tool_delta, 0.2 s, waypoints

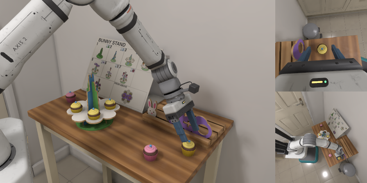R 174 471 680, 39 87 -31, -62 0 -78, 72. Base. Camera 553, 0 42 91, 100 0 0

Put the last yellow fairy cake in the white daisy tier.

R489502523500500500500 B500500500
